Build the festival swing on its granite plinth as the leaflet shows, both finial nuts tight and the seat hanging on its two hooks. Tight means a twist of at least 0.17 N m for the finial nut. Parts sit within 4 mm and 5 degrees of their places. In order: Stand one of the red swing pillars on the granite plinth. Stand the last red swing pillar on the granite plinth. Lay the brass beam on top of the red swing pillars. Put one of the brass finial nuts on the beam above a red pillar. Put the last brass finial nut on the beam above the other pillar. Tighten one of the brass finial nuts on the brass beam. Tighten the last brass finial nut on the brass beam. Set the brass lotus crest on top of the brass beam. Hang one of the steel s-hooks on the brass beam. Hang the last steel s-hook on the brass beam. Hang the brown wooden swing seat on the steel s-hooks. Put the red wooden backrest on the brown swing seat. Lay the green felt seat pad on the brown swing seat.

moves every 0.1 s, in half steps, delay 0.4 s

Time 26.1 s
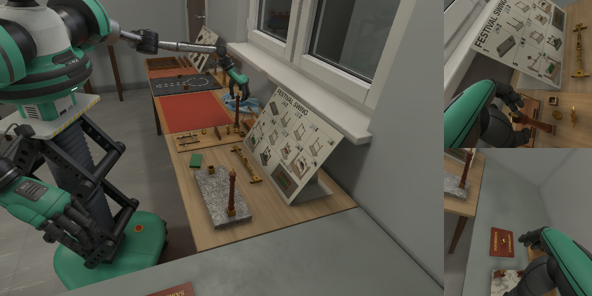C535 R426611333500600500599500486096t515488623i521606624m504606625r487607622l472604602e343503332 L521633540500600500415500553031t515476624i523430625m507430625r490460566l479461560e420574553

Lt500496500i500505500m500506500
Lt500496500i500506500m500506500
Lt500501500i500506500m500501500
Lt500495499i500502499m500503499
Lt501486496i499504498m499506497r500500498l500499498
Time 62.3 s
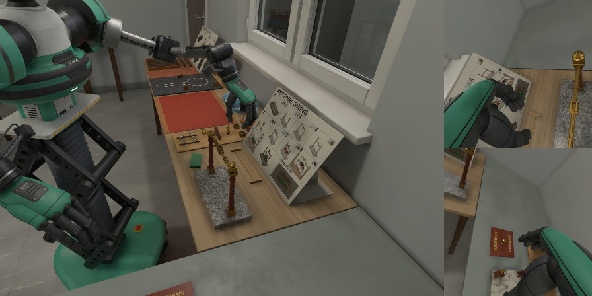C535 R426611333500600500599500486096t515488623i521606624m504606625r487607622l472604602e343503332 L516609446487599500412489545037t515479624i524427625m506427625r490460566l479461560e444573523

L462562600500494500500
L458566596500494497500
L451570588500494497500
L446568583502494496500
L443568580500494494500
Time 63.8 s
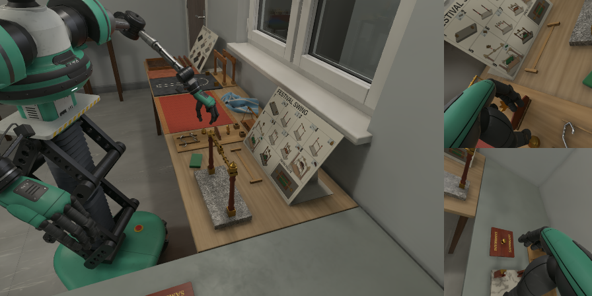C535 R426611333500600500599500486096t515488623i521606624m504606625r487607622l472604602e343503332 L482653522499600500405499531037t515480624i524427625m506427625r490460566l479461560e400557567

L500506500500500500500
hold
hold
L500514500
L501530499
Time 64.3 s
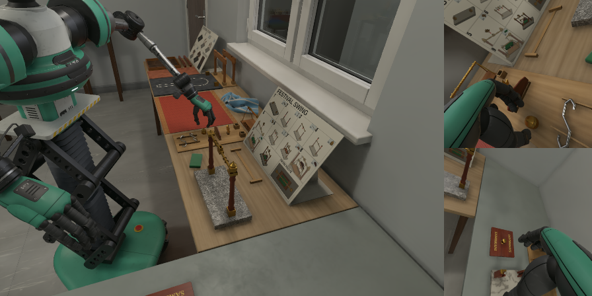C535 R426611333500600500599500486096t515488623i521606624m504606625r487607622l472604602e343503332 L481660526500600500404500529037t515480624i524427625m506427625r490460566l479461560e400560567

L500536497
L500534500
L500528503
L499522501e506512495
L500512500
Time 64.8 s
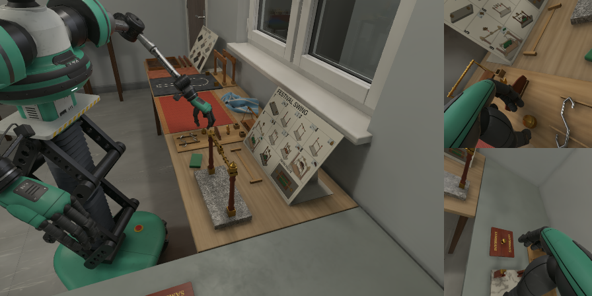C535 R426611333500600500599500486096t515488623i521606624m504606625r487607622l472604602e343503332 L481664526500600500404500529037t515480624i524427625m506427625r490460566l479461560e400564566

hold
L500500500
hold
Lt500497500i500503500m500503500
Lt500495500i500505500m500505500
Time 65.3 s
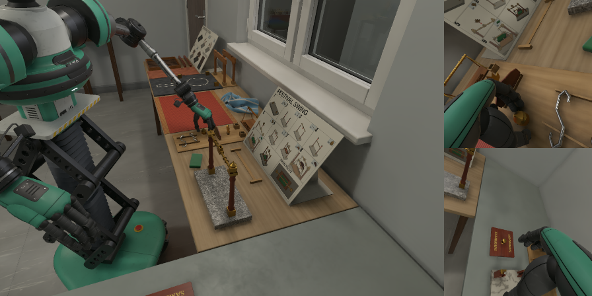C535 R426611333500600500599500486096t515488623i521606624m504606625r487607622l472604602e343503332 L480670526500600500404500529037t515480624i524427625m506427625r490460566l479461560e401567564

Lt500495500i500505500
Lt500495500i500505500m500505500
Lt500496500i500505500m500505500
Lt500496500i500505500m500505500
Lt500496500i500505500m500505500
Lt500498500i500505500m500501500
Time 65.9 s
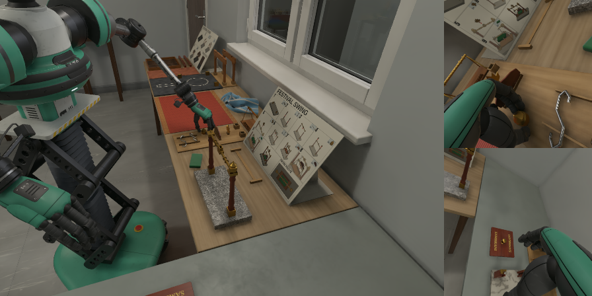C535 R426611333500600500599500486096t515488623i521606624m504606625r487607622l472604602e343503332 L480670526500600500404500529028t515475624i524432625m506432625r490460566l479461560e401567564

Lt500501500i500506500m500499500
Lt500494499i499502499m500503499
Lt501488497i499503498m500506498r500500497l500500498
Lt501489497m500505498l501500497
Lt501492498m500503499r500500497
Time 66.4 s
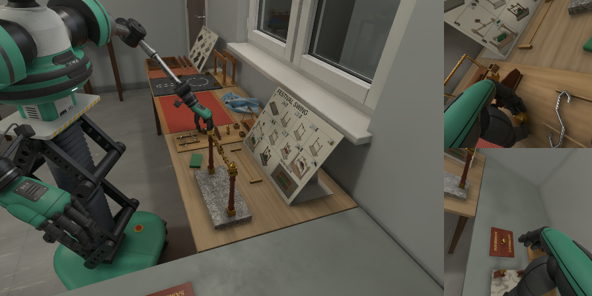C535 R426611333500600500599500486096t515488623i521606624m504606625r487607622l472604602e343503332 L480670526500600500404500529020t515472625i524439626m506436626r490460566l479461560e401567564

L500496500t501491498i499504499m500505498r500500497l501499497
L500482500i499505499
L501468501t500490497r500500497l500500498
L501464501r500499497l500500498
L501470499l500500498
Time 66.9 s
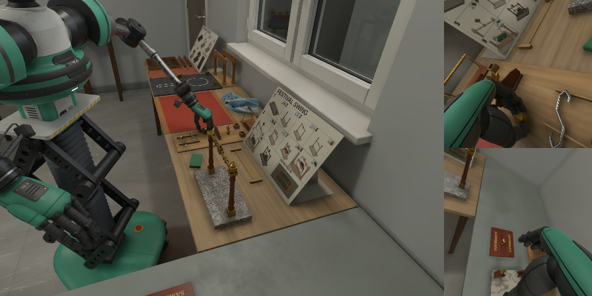C535 R426611333500600500599500486096t515488623i521606624m504606625r487607622l472604602e343503332 L480670526500600500404500529017t515470624i524439625m506437625r490460562l479461556e401567564

L499482499r500499497l500499498
hold
L500498500
Lt501491498r500499499l500499499
hold
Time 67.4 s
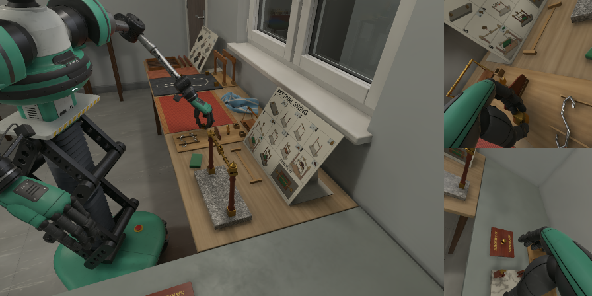C535 R426611333500600500599500486096t515488623i521606624m504606625r487607622l472604602e343503332 L481663526500600500404500529017t515470624i524439625m507437625r490459558l479460553e400562566

L501498499
L509488486494498505500r500499499l500499499
L518478472487496515500
L530462453481494523500
L538452438475492531500
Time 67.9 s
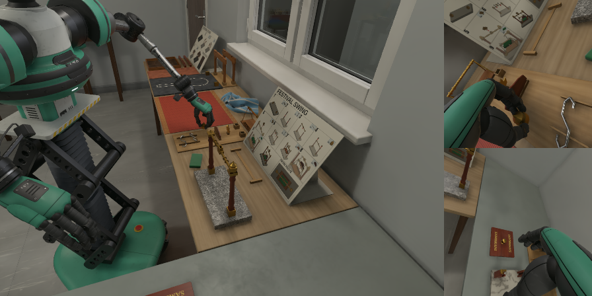C535 R426611333500600500599500486096t515488623i521606624m504606625r487607622l472604602e343503332 L481663526500600500404500529017t515470624i524439625m507437625r490458557l478459551e400562566

L541442427473486538500t501488497i499505498m499507498
L543436420476482541500t501487496i499506498m499507497
L539430418480476543500t501486496
L535428419487472542500m500507497
L526428422497468541500t501487496
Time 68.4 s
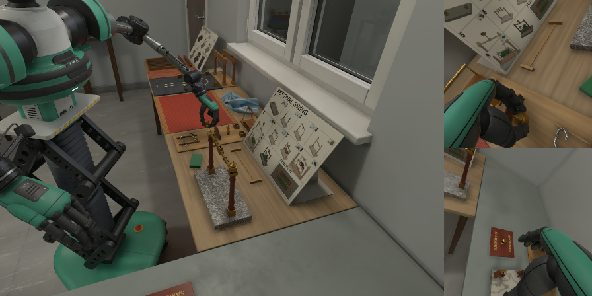C535 R426611333500600500599500486096t515488623i521606624m504606625r487607622l472604602e343503332 L488652512477595481405482524017t515470624i524439625m506437625r490457556l478458551e408566562

L520426422508464536500e566500453
L509424418522460526500
L501424415533460516500
L491432410541464500500
L488438407545470484500
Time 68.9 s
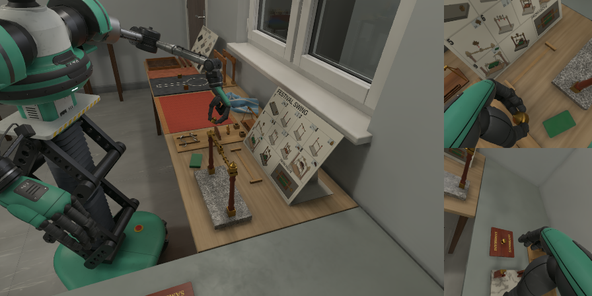C535 R426611333500600500599500486096t515488623i521606624m504606625r487607622l472604602e343503332 L495633490452580463414449501016t515469624i524439625m506437625r490457556l478458551e424571551

L486448405545480469500
L486458405541488459500
L487468412533496456500
L489476420526502460500e536494429
L491492437518504467500t500490497i499505498e525496442
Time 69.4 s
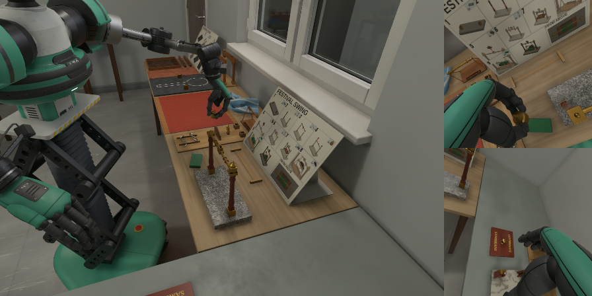C535 R426611333500600500599500486096t515488623i521606624m504606625r487607622l472604602e343503332 L494616466467592480418461457016t515469624i524439625m506437625r490457556l478458551e440569535

L493508454512504475500t500492498i499504499m500506498e515502457
L497522476506504486500
L500530492
L499522499
hold
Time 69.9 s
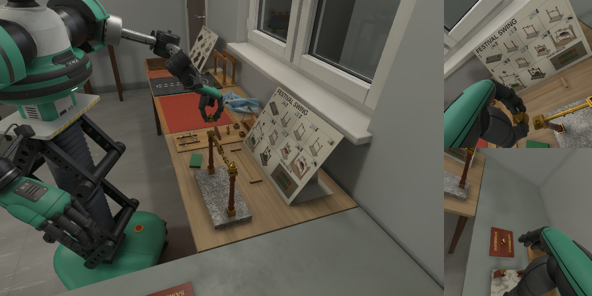C535 R426611333500600500599500486096t515488623i521606624m504606625r487607622l472604602e343503332 L493611449498600501412498452016t515470624i524439625m506437625r490457556l478458551e447568520

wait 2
L500502500
L501506501
L501510501
L501510501
L503510500
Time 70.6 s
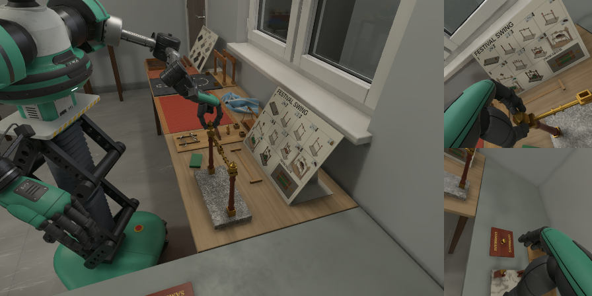C535 R426611333500600500599500486096t515488623i521606624m504606625r487607622l472604602e343503332 L493616447502600502412503453017t515470624i523439625m506437625r490457556l478458551e447570517

L501512499501498501500
L500512500
L500506500500500500500
L499506501t500490498
Lt500488497
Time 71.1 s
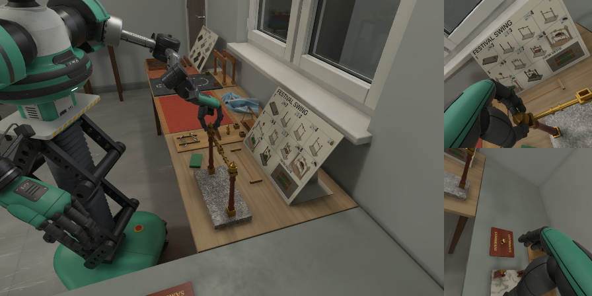C535 R426611333500600500599500486096t515488623i521606624m504606625r487607622l472604602e343503332 L493619447502600502412502453017t515470624i523439625m506437625r490457556l478458551e447572517

L500500500500500500500t500487496i500505498m499507497
Lt500487496
hold
Lm500507497
hold
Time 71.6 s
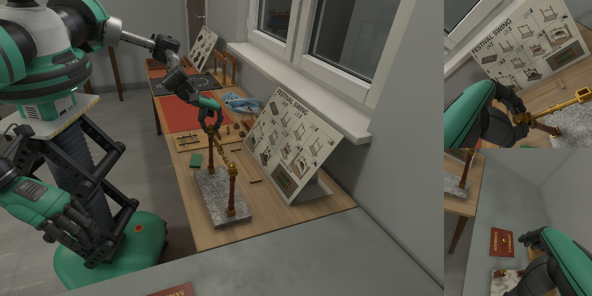C535 R426611333500600500599500486096t515488623i521606624m504606625r487607622l472604602e343503332 L493619447502600503412503453016t515470624i523439625m506437625r490457556l478458551e447572516

hold
Lt500489497i499504499
Lm500506498
Ri501500500r500487501l500497502
Ri502500500m501500500r500460494l502476507
Ri502500500m502500500r502439468l506444494
Rr503450451l507439465
Rr502476453l504463454
Rr501496474l501491465
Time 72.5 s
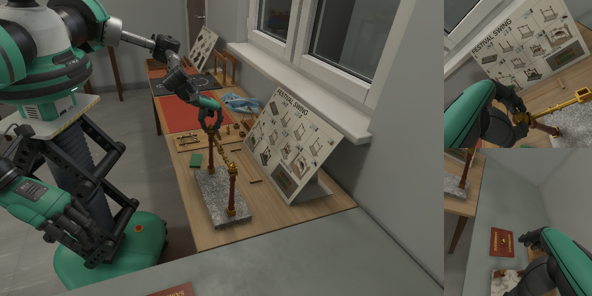C535 R426611333500600500599500486096t515488623i521606624m504606625r487604622l472604603e343503332 L493619447502600503412503453016t515470624i524440625m506437625r490457556l478458551e447572516

Rr500500491l500500488
Rt500501500i501497501m500499500r500500498l501501495 Lt500490498i499504499
R515504502496498498500t500506501i500490501m500493500 L499500501t500492498i499503499
R537508504489494497500t500511501i500485501m500488500 Lt500491498
R565514508485488495500t500515501i500488500m500488500 Lm500505498
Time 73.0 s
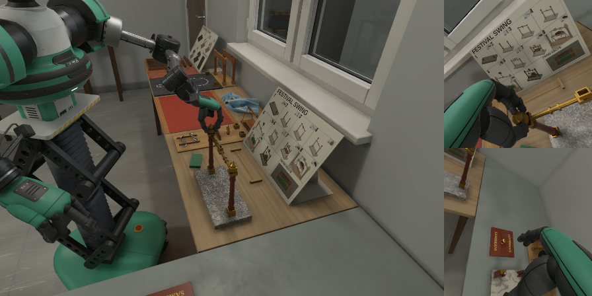C535 R426611333500600500599500486096t515488623i523606624m506606625r490540567l478538563e343503332 L493619447502600503412503453016t515469624i524440625m506437625r490457556l478458551e447572516

R589518511480484494500t500513500i500489500m500488500
R605520520480480494500t500512500i500489500m500488500
R613518529480476494500t500513500i500489500m500488500
R614512542486472497500t500513500i500489500m500488500
R610506551493468498500t500511500i500495500m501489500
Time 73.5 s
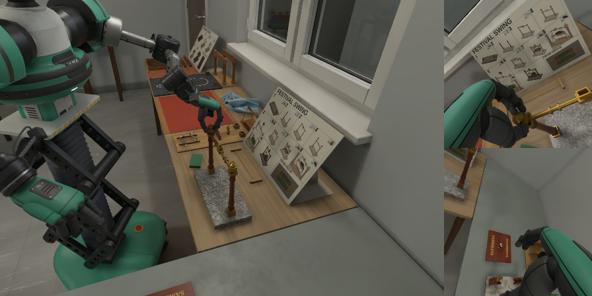C535 R436613334503600492600497492075t515501624i523590625m506594625r490540566l479539560e348514323 L493619447502600503412503453016t515470624i524440625m506437625r490457556l478458551e447572517

R602502561500464500500t500502500i500495500m501495500
R595496573507460502500t500502500m500496500e564668520
R587486586511454503500t500502499i500497499m500498499r500500499
R581478591514450503500t501514497i500493498m499493498r500500497l500500498 L501500501
R575476594515450505500t500502500i500499500m500499500r500501500l500500499
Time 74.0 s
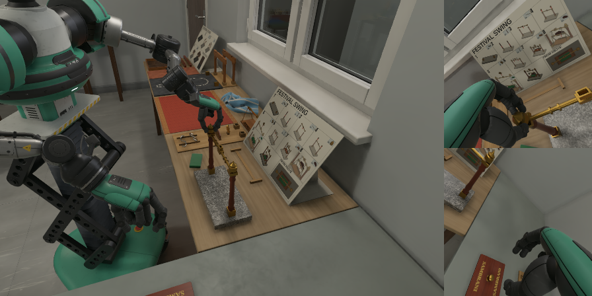C535 R463617342508598481599494515043t515518624i523575626m506577625r490540566l479539560e361543315 L493619447502600503412503453016t515470624i524440625m506437625r490457556l478458551e447572517

R572472597514448506500t500508499i500496500m500496499r500501499l500500499
R572468597511446506500t499494501i500504501m500503501r500500502l500500501
R574466595507446505500t500495501
R573468588501448504500
R567470579497452506500
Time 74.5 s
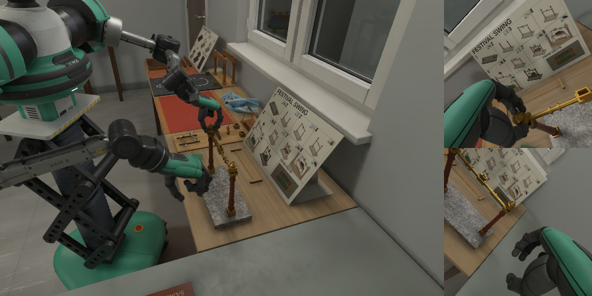C535 R486614365509600496584495553027t516527623i523569624m506570624r490540565l479539559e384575324 L493619447502600503412503453016t515470624i524440625m506437625r490457556l478458551e447572517

R555480563494462505500
R542494543494474503500
R524512524496484501500
R510528507
R503526500
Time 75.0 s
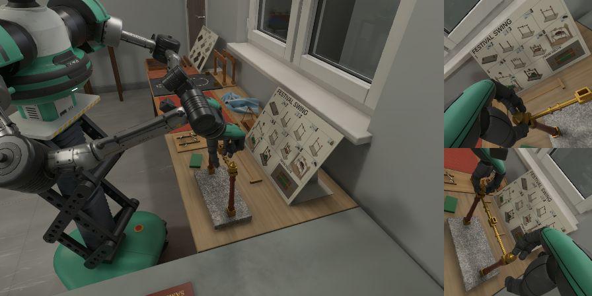C535 R506605391501600503546497589037t515521624i523573625m506573625r490540566l478539560e421574349 L493619447502600503412503453016t515470624i524440625m506437625r490457556l478458551e447572517

R500514500
R500502500
hold
hold
hold
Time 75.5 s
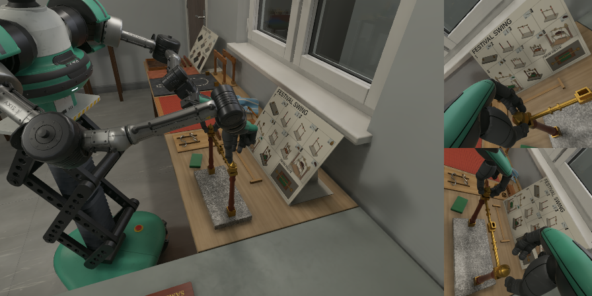C535 R511609396500600500537500593037t515521624i523573625m506573625r490540566l478539560e425573355 L493619447502600503412503453016t515470624i524440625m506437625r490457556l478458551e447572517

R499514499
R499528499
R499534499
R499532499
R500528500
R499522501
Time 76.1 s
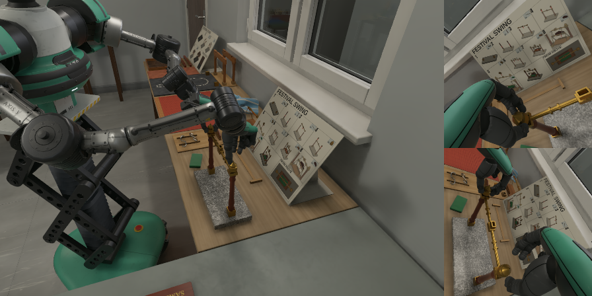C535 R511610395500600500538500593037t515521624i523573625m506573625r490540566l478539560e425573355 L493619447502600503412503453016t515470624i524440625m506437625r490457556l478458551e447572517

R499512501
R500504500499500499500
hold
hold
Rt500504500i500497500m500498500 L500500500499502501500t500493498i500502499m500504498
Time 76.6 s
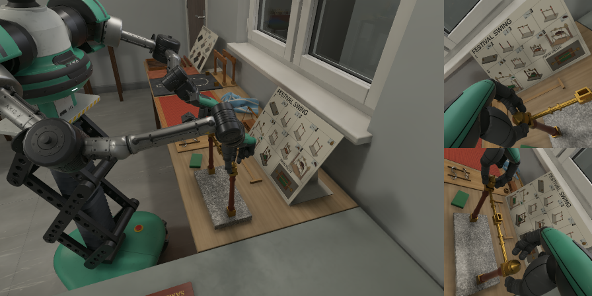C535 R511619395500600500538500593037t515521624i523573625m506573625r490540566l478539560e423577355 L493619447502600503412503453016t515470624i524440625m506437625r490457556l478458551e447572517

R500498500500502500500t500506500i500492500m500492500 Lt500498500i500501500m500501500
R500498500500506500500i500490500m500490500 L499500501500504500500t500499500
R500500500500508500500t500505500i500495500m500495500 L499500501500506500500t500499500i500501500m500501500
R497500500500508500500t500504500i500496500m500496500 L500500500500510500500
R497500500500514500500t500504500 L500500500500514500500
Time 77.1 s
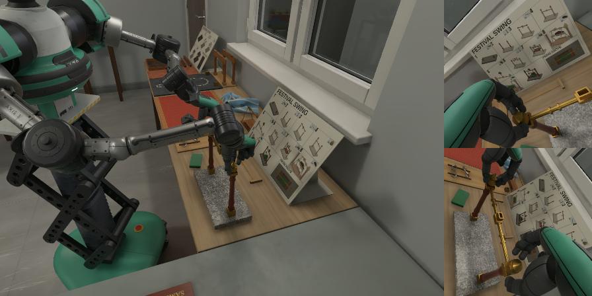C535 R511619395500600499538500593036t515522624i523572625m506572625r490540566l478539560e423577355 L493619447501600502412502453017t515470624i524439625m506437625r490457556l478458551e447572517

R500500500501530501500t500503499i500498499m500498499r500500499 L499500501499528501500
R500500500501546501500t501511497i499494498m500495498r500500497l501500498 L497500500497548503500
R500500500500566500500t502518494i499491497m500492496 L497502503497568503500t499497499
R499500501500582500500t503519494m500491496r500500497l501501497e466514469 L498502504497582503500i499502499e473474571
R499498501501590499500i498491497r500500497 L497500503499590501500m500502499
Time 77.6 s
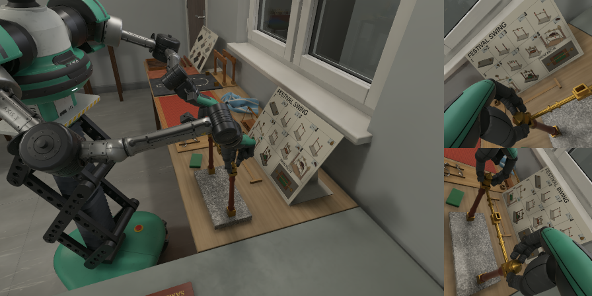C535 R511619395500600499548500588020t515528625i524563626m506564626r490540566l478539560e421579353 L493619447501600502407502463018t515471625i524439625m506437625r490457556l478458551e446571521

R499498501501592499500t504519494i498489497m499490497r500500497l501500498 L497500503499592501500t498497499
R500500503500592500500r500500497l500500498 L500500503499592501500t499497499i499500500m500501500r500503510l501503509
R500500503500590500500r500500497l500500498 L500500503499592501500t500493498i499502499m500502499r500502509l501503508
R500500503500590500500t503517495i498490497m500492497l500500498 L503500503497590500500t501487497i499505499m500505499r500501505l501501504e495474518
R500500503499588501500t503514496i499493498m500494497r500501497l500501498 L503500503497586500500t501482495i499508498m500508497r500499497l501499498
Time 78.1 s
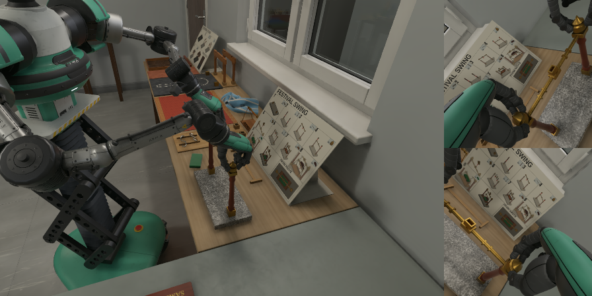C535 R510619395500600500593500538017t514531624i524562625m506562625r490540562l479540556e414583348 L492620447499600501405499531018t516471624i524439625m506437625r490457556l478458551e440566537

R501500501499588501500t503512497i499494498m500495498l500501498 L504500502499586499500t501481494i499509497m500509496r500500497
R501500501499588501500t502509497i499495498m500496498l500501498 L503500500499588501500t500485496i499508498m500508497r500500497l500500498
R500500503499586501500t502509498r500501499 L501500499499588501500t499488497i499506499m500506498r500500497l500500498
R499500501500586503500m500497499l500501499 L500500500499586501500t499489497i499505499m500505498l500500498
R499500501500572503500t502512497i499493498m500495498r499501499 L499500499499572501500t499492498i500503499m500504499r500499497l500499498
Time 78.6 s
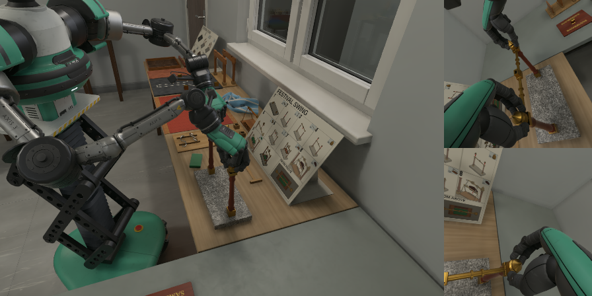C535 R510619395501600501594500465016t515530624i524562625m506561625r490540559l479540553e417586356 L492620448500600501451499587016t516469624i523439625m506437625r490459563l479460557e439561540

R499500501497554503500t503514496m500494498r499501499e528474551 L499500499499554501500t499494498i500502499m500503499l500499498
R499498501497530503500i499492498r500502499 L499500499500530500500t499496499m500502499r499499499
L500500500500512500500t499497499i500501499m500502499r499499501l500500501
R499500501501502501500t502512497 Lt499496499i500502499r500500502
Lt499494498i499503499m500504499
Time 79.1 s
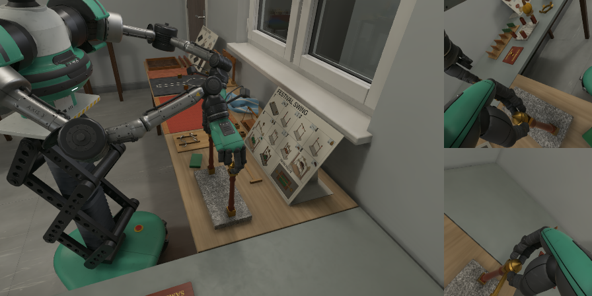C535 R511619396501600501539500408017t515530624i524562625m506562625r490542556l478542551e427583377 L493620448500600500529500596016t516469624i524439625m506437625r490459558l479460553e445565528

R499500501500500500500t502509497i498494498m500496498 Lt499493498r500499500
R499500501500498500500t501504499i499498499m500498499 L500500500501496501500t500497500i500501500m500502500r500500499
R500500500500494500500t501500500i500501500m500501500 L500498500501494501500t500501500i500499500m500499500
R499500499500490500500t500499500m500501500 L500498500501492499500t500501500i500498500m500498500
R499500499500486500500t500499500i500502500m500502500 L500500500500488500500t500502500i500498500m500498500
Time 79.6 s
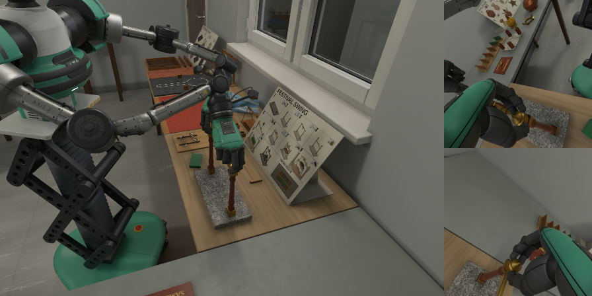C535 R511619396500600500531500405017t515530624i524562625m506562625r490543556l478542551e428582379 L493620448500600500538500593017t516470624i524439625m506437625r490458559l478459553e446565527

R499498501500474500500t500498500i500502500m500503500 L499500499500472500500t500503500i500497500m500497500
R499498501500456500500t500496500i500505500m500505500 L499498499500456500500t500505500i500495500m500496500e484490536
R499498499500434500500t500494500i500506500m500506500r500499502l500500503 L500498500500434500500t500505500i500494500m500495500r500500503l500500502
R499500499500416500500t500496500m500505500r500498506l501498505 L500498500500416500500t499503500i500495500r500500504
R499498499500410500500r500498504l501497505 L499498499499410499500r500501503
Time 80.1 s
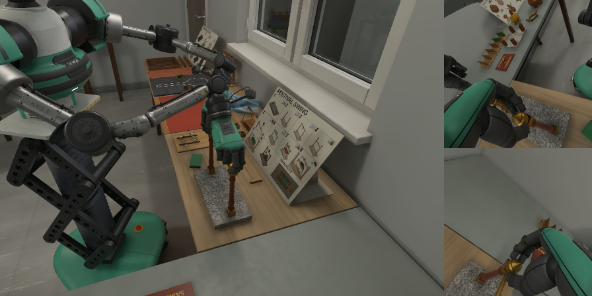C535 R511619396500600500539500408021t515528624i524565625m506564625r490543556l478542551e427584375 L493620447500600501529500596021t516472624i524436625m506434626r490458558l478459553e445565529

R499498499501412501500r500498506l501498504e465496426 L499498499499412499500r500500502l500500502
R499500499501412501500r500499505l500499504 L499498499500412500500r500500502e488502514
R499500499501410499500l500500502 L499500499500412500500r500500502
R499500499503408500500l500500502 L500500500500408500500r500500502l500500502
R501498499503406500500r500500501 L500500500500404500500r500500502
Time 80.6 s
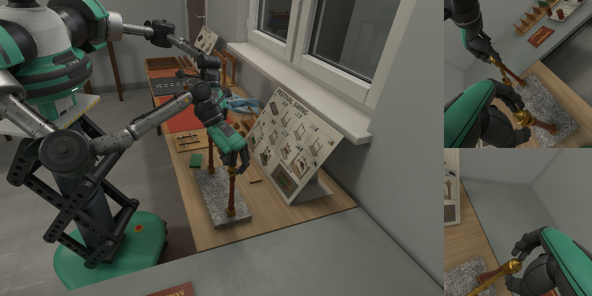C535 R511619396500600499585500447033t515523624i524571625m506570625r490541560l479540555e420587361 L493620448499600501469499595032t515477624i524430625m506429626r490459562l478459555e440561539

R503496497503402500500 L501500499501400499500
R503498497503400500500 L501500499501400499500r500501502l501502502e531524436
R503498497504402499500 L500500497503400500500
R503498500503406500500 L500500500503404500500l501501500
R503496500503416500500 L499500499503416500500l501500500
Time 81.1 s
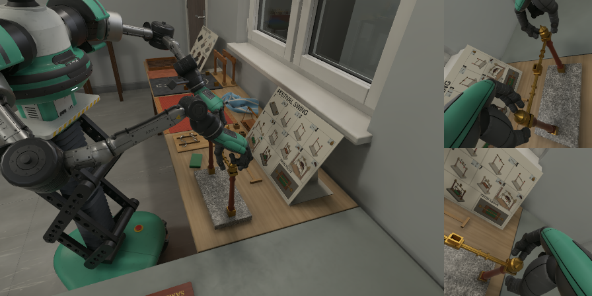C535 R510619396499600499593501536033t515522624i524571625m506571625r490540566l479539560e415582348 L493620447499600499405499532033t515477624i524430625m506429626r490459565l478459558e441566535

R500496503501434499500 L499500501503434500500e515514437
R499498501500456500500 L497500503503454503500
R499498501500478500500 L497500500501478501500
L497500500501494501500
hold
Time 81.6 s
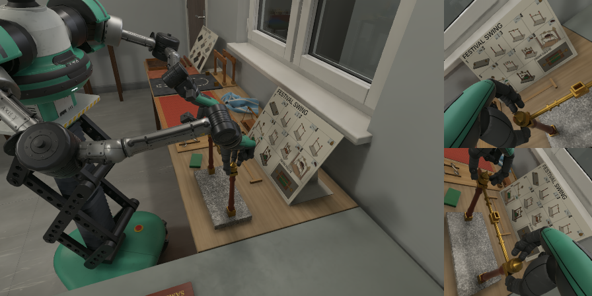C535 R511619395500600500535500594033t515523624i524571625m506571625r490540566l479539560e425575356 L493619447500600498413500451033t515477624i524429625m506429626r490460566l479461559e447572517

hold
Rt500503500i500496500m500496500 Lt500496500i500503501m500505500
R500500500500502500500t500504500i500495500m500495500 L500500500500502500500t500495500i500504501m500506500
R500500500500504500500t500504500i500495500m500495500 L500500500500504500500t500495500i500505500m500506500
R500500500500508500500t500504500i500495500m500495500 L500500500500506500500t500495500i500506500m500505500
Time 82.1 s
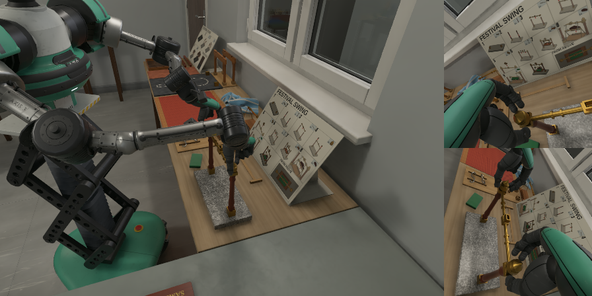C535 R510619395500600500521500598033t515523624i524571625m506571625r490540566l479539560e427573359 L493620447500600499421499439033t515477624i524430625m506429626r490460566l479461560e447573514

R500498500500510500500t500504500i500496500 L500498500500510500500t500497499i500504499m500502499r500500499
R500498500500514500500 L500498500500516500500t501490498i499506499m500505498r500500498l500500498
R499500499500532500500 L499500499500532500500t501483494i499508497m500508496r500500497l500500497
R500500500500552500500t501510497i499495498m500495497r500500498l500500498 L497498500500550500500t502480493i499509497m500509496r500500497
R499500499500572500500t502518494i498491497m500491496r500500497l501500497 L499498501500572500500t501481494i499510497m499510496r500500497l501500497e486476565
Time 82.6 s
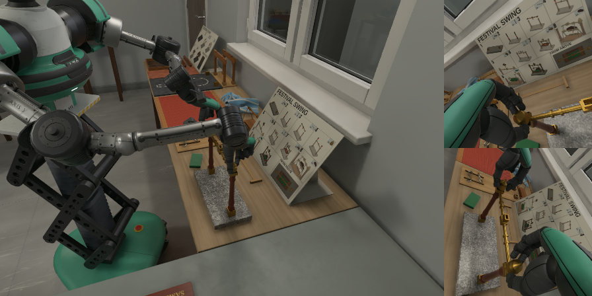C535 R511619395500600500525500597022t515528624i524564625m506564625r490540566l479539560e426574358 L493620447500600499419499442020t515471625i524436626m506436626r490460566l479461560e447573514

R499500501500588500500t503519494i498490497m500490496 L499498501500588500500r500500497
R499500501500596500500t503519494i498490497r500500497l501501497 L499498501500596500500t500483494r500500497l500500498
R499500501500596500500r500500497 L499498501499598499500t500484495m500509497r500500497l500500498
R499500501500596500500t503518494l500500498 L500498503497598500500t500485496i498508498m500507498l500500498e472470558
R500500503500598500500t503517495r500500497l500500498 L500498503499596501500t500487496i498507498r500499497l500499498
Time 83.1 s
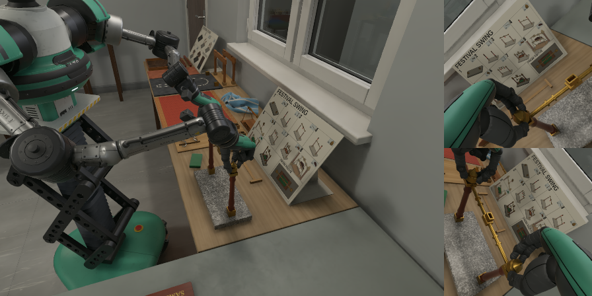C535 R511619395500600500565500576017t515531624i524562625m506563625r490540563l479539557e419578351 L493620447499600500401499484016t516469624i524438625m506437625r491460562l479461556e445570524

R501500501500594500500t503516495i499491497m499492497l500500498 L501498501497592500500t499488496i499506498m500506497
R500500500499588501500t503515495r500501497l500501498 L501500501497588500500t499492498i499504499m501504499r499499498l500499499e501476510
R499500501499586501500i499492498m500493498l500501498 L501500501499584501500t499493498m501503499r499499499l500499499
R500500500499586501500t502514496i498493498r499501498 L501498501499584501500t499492498
R501500501499586501500r499501499l500501499 L500500500499586501500t499492498r500499499l500499499
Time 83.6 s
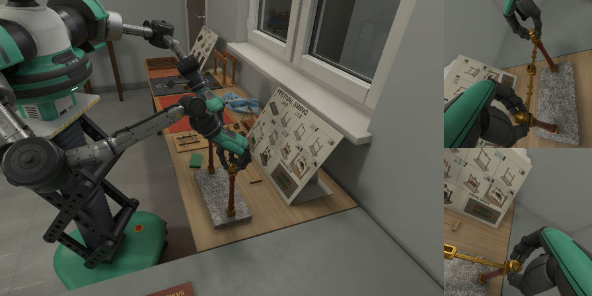C535 R511619395500600501599500489017t515530624i524562625m506562625r491540559l479540554e415584351 L492620447500600501432499573016t516469624i524438625m506438625r491459558l479460552e439562540

R500500503497590503500t502512497m500494498l500501499e542482581 L501500499499590501500t499493498i500504499r500498499
R500500503497584503500t502511497i499493498r500502499 L501498499499584501500i500503499
R499500501500566503500i499494498m499495498 L500498500499566501500
R496500501500542503500t502510497 L499500499500542500500
R496500501499520501500t502508498i499496499m500496498 Lt499492498i499504499
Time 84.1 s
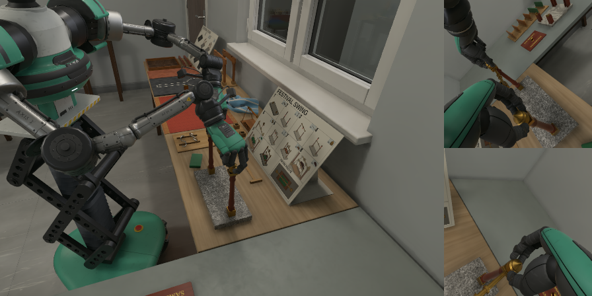C535 R511619395501600501561500421017t515530624i524562625m506562625r490542557l478541551e424585368 L493620448500600501504499600018t515470624i524438626m507437625r490458556l478459551e443562534

Ri499495499 L499498499500504500500t499490497m499505498
Rt502509498 Li499505499
Ri499494498
Rt501505499i499497499m500498499 Lt500495499i500503499m500503499
R500500500501496501500t500501500i500499500m500499500 L500500500501496499500t500499500i500500499m501500500
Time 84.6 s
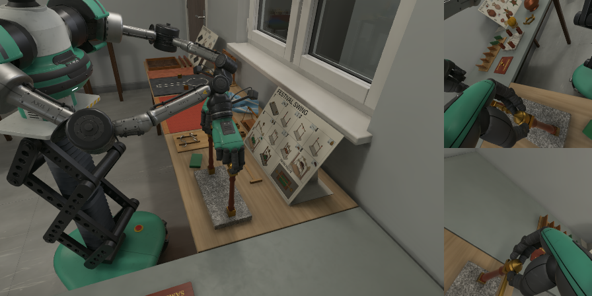C535 R511619396501600500531500405018t516530624i524563625m506562625r490543556l478542551e428582378 L493620447500600500537500593017t515470624i524438625m506437625r490457556l478459551e446563527

R500500500501492501500t500499500i500501500m500501500 L499500501501492499500t500501500i500499500m501499500
R497500500500488500500t500499500i500502500m500502500 L499500501500490500500t500502500i500498500m500498500
R497500500500478500500t500498500i500503500m500503500 L499500501500480500500t500502500i500498500m500498500
R499500499499462501500t500497500i500503500m500503500 L500500500500462500500t500503500i500497500m500497500e487492531
R499500499500444500500t500495500i500506500m500506500r500499502l500499501 L500500500501442501500t500505500i500493500m500494500r500501502l500501502
R499500499500424500500r500498506l501498505e469512428 L499498501500424500500r500500504l501502505
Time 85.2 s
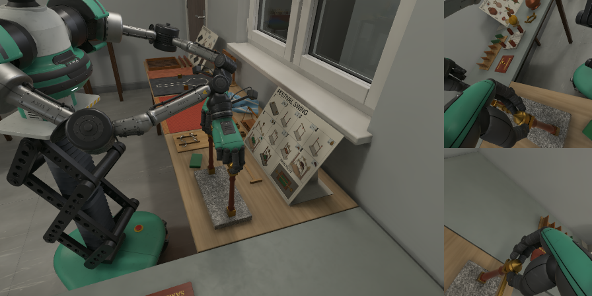C535 R511619396500600501535501406020t516528624i524563626m506563625r490543556l478542551e428582377 L493620447501600500534500594020t515471624i524437625m507436626r490457556l478459551e446563528

R499498499500412500500m500504500r500499504l500499504 L497498500500412500500r500501504l500501504
R499498499500412500500r500497504l500499503 L496498498499412499500i500499500r500502506
R499500499503416500500r500498504l500500502 L497498497499416499500l500500502
R501498499503416500500 L499498499500416500500r500500503
R501498499501414499500l500500502e478482450 L500498500500414500500r500500502
